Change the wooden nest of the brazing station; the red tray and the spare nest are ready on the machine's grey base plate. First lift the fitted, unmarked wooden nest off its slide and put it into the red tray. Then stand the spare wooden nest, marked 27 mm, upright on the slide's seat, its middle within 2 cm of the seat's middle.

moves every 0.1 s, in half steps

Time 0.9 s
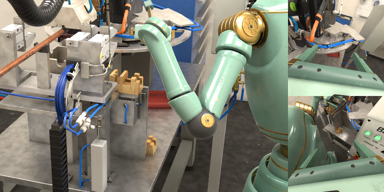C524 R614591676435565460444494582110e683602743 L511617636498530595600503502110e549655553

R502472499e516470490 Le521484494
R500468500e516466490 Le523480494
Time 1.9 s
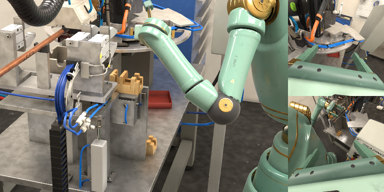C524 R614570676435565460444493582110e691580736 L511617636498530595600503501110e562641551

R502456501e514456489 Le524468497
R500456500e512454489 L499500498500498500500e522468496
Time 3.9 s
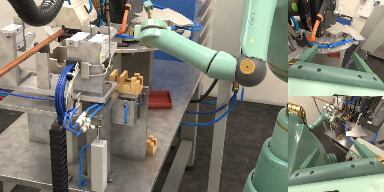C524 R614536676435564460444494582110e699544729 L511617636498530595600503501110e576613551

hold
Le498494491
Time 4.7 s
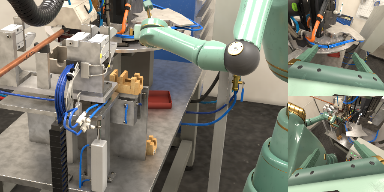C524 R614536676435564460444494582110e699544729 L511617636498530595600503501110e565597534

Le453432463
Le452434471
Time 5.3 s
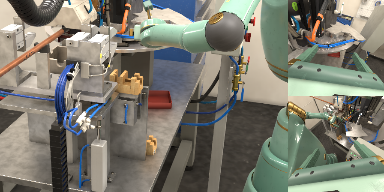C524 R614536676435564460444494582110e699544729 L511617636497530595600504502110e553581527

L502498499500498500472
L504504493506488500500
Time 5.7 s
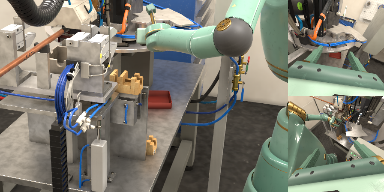C524 R613536676435564460444494582110e699544729 L511618635491527596600503508082e560585526

L493516473508452500500
L487518473501450498500
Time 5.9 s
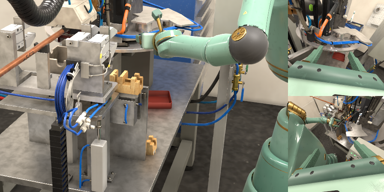C524 R614536676435564460444494582110e699544729 L511620631472522593596503529082e570588526

L480514477495450496500
L477514479493452496500
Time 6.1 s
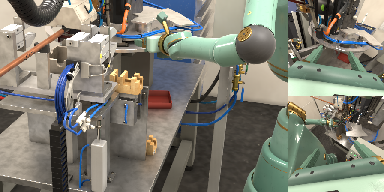C524 R614536676435564460444494582110e699544729 L509621629455524586589502546082e570585524

L478514477492454493500
L476514474490454491500
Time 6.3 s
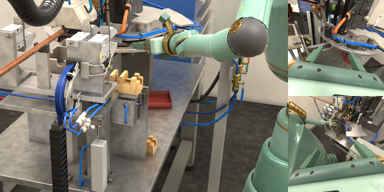C524 R614536676435564460444494582110e699544729 L506623627441527576579501561082e565581523

L478516470489452488500
L480516469488450486500
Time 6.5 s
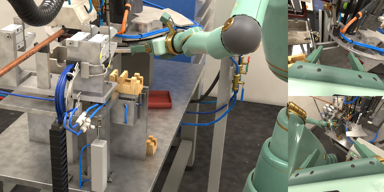C524 R614536676435564460444494582110e699544729 L503624623429532563567501575082e562581524

L481516465486450483500
L484516462487454480500
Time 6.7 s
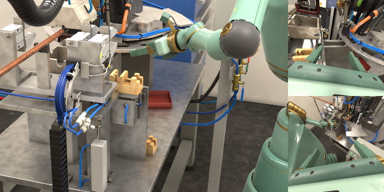C524 R614536676435564460444494582110e699544729 L501626621422538551555501584082e562586526

L488516455487456473500
L496516444487462467500
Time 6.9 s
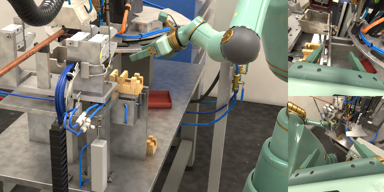C524 R614536676435564460444494582110e699544729 L499628614419549531536500593082e564590528

L507516433489470461500
L520514425488484455500e507466475
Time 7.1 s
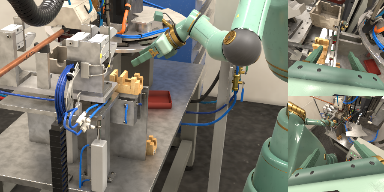C524 R614536676435564460444494582110e699544729 L500630607424562519524500597082e565590528

L527512423489496453500e513448462
L527506437492502464500e523460471
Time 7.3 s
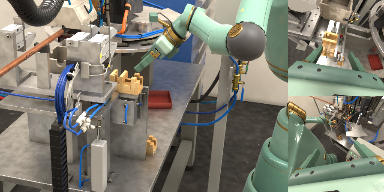C524 R614536676435564460444494582110e699544729 L503632598436575515523500597082e567584524

L519502458495504475500e522476482
L508500479498502487500e511490493
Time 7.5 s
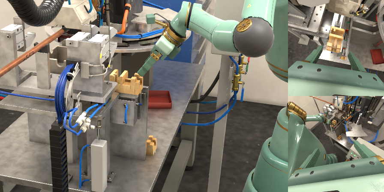C524 R614536676435564460444494582110e699544729 L505632593443581514524500597082e570581521

L502500494e502498499
hold
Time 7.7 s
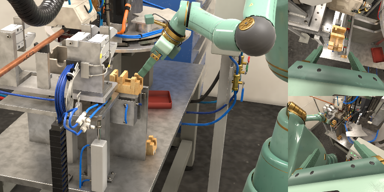C524 R614536676435564460444494582110e699544729 L506632593445582514524500597082e570581521

hold
L487514500500502500500e503518509
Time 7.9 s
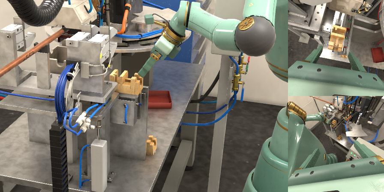C524 R614536676435564460444494582110e699544729 L506632593445582514524500597082e570581521

L475530501e507536519
L467542505e496536522
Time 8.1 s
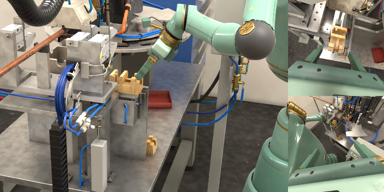C524 R614536676435564460444494582110e699544729 L503635593445582514525500597082e571585523

L466548509e483528522
L471544508e482520520
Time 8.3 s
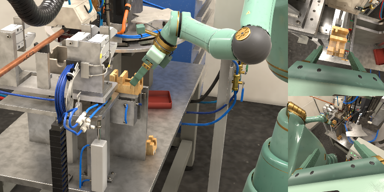C524 R614536676435564460444494582110e699544729 L499641594445582514525500597082e569588526

L477532506e485514514
L484522504
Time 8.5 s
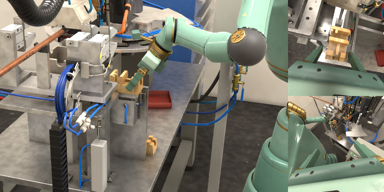C524 R614536676435564460444494582110e699544729 L496645595445582514525500597082e567590527

L491514502
L496506501
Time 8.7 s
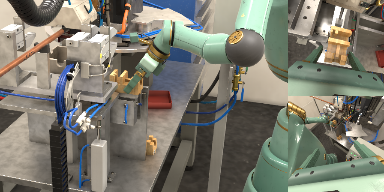C524 R614536676435564460444494582110e699544729 L495647595445582514525500597082e566590528

hold
hold
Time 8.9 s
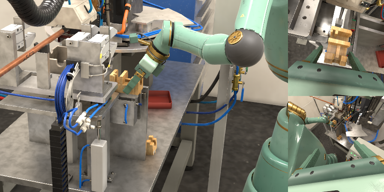C524 R614536676435564460444494582110e699544729 L495647595445582514525500597082e566590528

L500500500500500500460
L500498500500500500460
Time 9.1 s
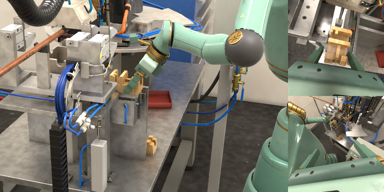C524 R614536676435564460444494582110e699544729 L495647595445582514525500597061e566590528

L500498500500500500460
L500498500500500500490
L500498500500500500490
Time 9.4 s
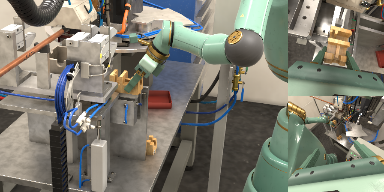C524 R614536676435564460444494582110e699544729 L495647595445582514525500597057e566590528

L500498500500500500490
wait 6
L502498499
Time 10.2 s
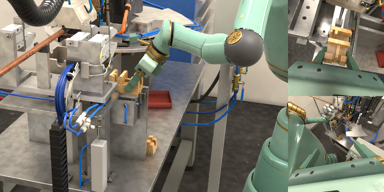C524 R614536676435564460444494582110e699544729 L495647595445582514525500597057e566590528

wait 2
L500498500
hold
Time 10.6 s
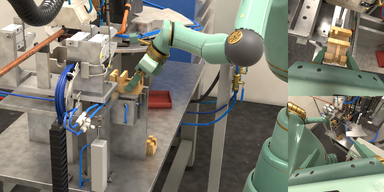C524 R614536676435564460444494582110e699544729 L495647595445582514525500597057e566590528

L500496500
L502482501
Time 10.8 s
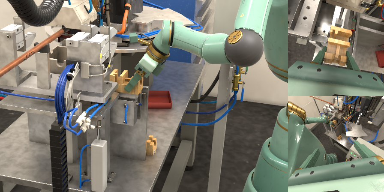C524 R614536676435564460444494582110e699544729 L495646595445582514525500597057e566590528

L503470505
L510472524
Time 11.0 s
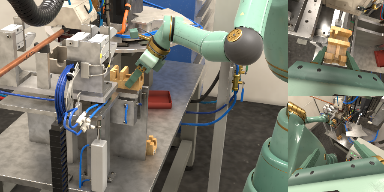C524 R614536676435564460444494582110e699544729 L495644595445582514525500597057e565589527

L520480546499500498500
L531488570497502495500e471536539
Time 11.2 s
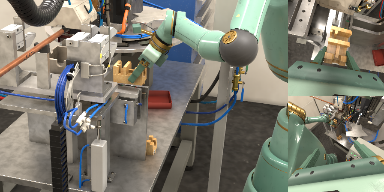C524 R614536676435564460444494582110e699544729 L498641602446583514525500597057e563591530

L538496589498502493500e468550557
L540504596500500494500e470558572
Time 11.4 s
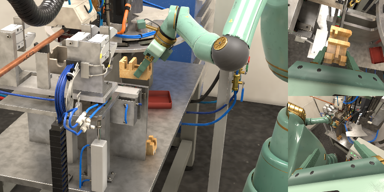C524 R614536676435564460444494582110e699544729 L502641612448585513525500597057e559597536

L543510594500500494500e480560580
L546518589500496494500e497564587
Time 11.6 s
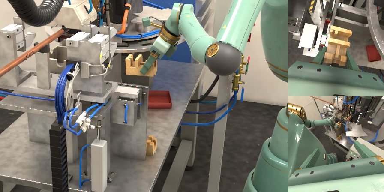C524 R614536676435564460444494582110e699544729 L507643623450586513524500597057e557603545

L543524580499492496500e512560587
L535526558499492498500
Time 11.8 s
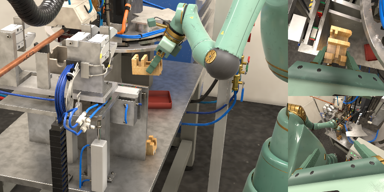C524 R614536676435564460444494582110e699544729 L512646631451587510521500598057e558610555

L525522537501492498500
L514512517
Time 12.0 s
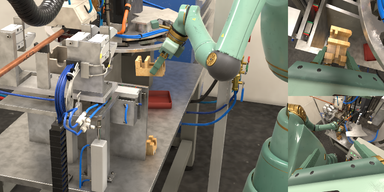C524 R614536676435564460444494582110e699544729 L514648634451587509518500598057e560614560

hold
L502500499
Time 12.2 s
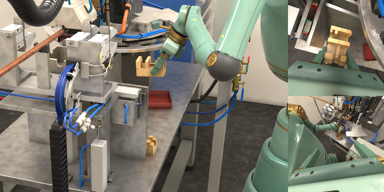C524 R614536676435564460444494582110e699544729 L514648634451587509518500598057e560614561

hold
hold
hold
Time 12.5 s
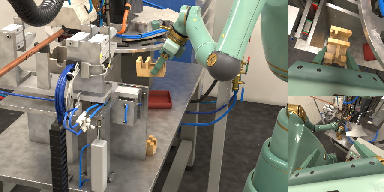C524 R614536676435564460444494582110e699544729 L514648634451587509518500598057e561614560

L499500498
hold
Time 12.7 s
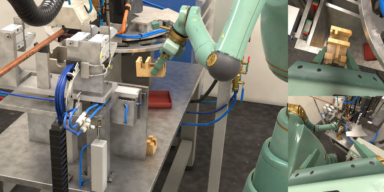C524 R614536676435564460444494582110e699544729 L514649634451587509518500598057e560614560

hold
hold
R500502500 L500502500
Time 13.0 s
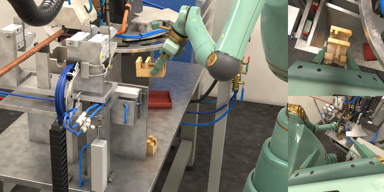C524 R614536676435564460444494582110e699544729 L514649634451587509518500598057e560614560

R500510500e499508502 L500510500e490506497
R500522500e499520502 L501520498e483514495
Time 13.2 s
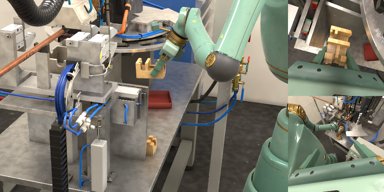C524 R614538676435564460444494582110e699545729 L514651634451587509518500598057e560614560

R500532500e498530506 L501530498e481522494
R500540500e498538506 L500540500e479526494
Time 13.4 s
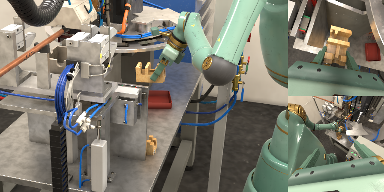C524 R613542676435564460444494582110e699548729 L514655634451587509518500598057e557616559

R500548500e500544506 L500548500e479528494
R500550500e500546506 L500550500e480530496
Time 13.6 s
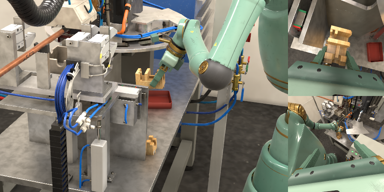C524 R613548677435564460444494582110e699553730 L514661634451587509518500598057e555620558

R500546500e498546508 L500546500500500500500e484532497
R502542501e496544507 L501542498e486532498
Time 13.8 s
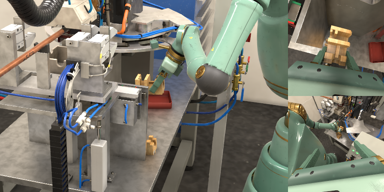C524 R613552677435564460444494582110e699558731 L514665634451587509518500598057e553623558

R502542501e495542509 L502540499e486532498
R500540500e493540508 L502540501e488532498
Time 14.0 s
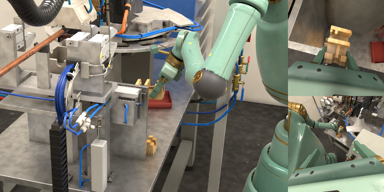C524 R613558677435564460444494582110e699563732 L514671634451587509518500598057e552627557

R500540500e493540508 L500542500e487532500
R500542500e493540508 L500540500e485530500
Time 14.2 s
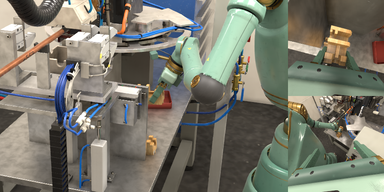C524 R613562677435564460444494582110e698568733 L514676634452587509518500598057e550630557

R501542498e493540510 L501540498e486530498
R501540498e493540510 L501538498e487532500
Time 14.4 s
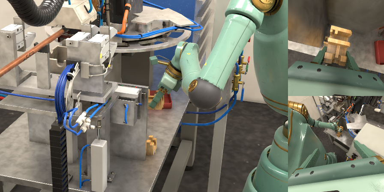C524 R613567677435564460444494582110e697572734 L514680634452587509518500598057e549634557

R501540498e493540510 L500540500e485532500
R500540500e492542512 L500540500e483530501
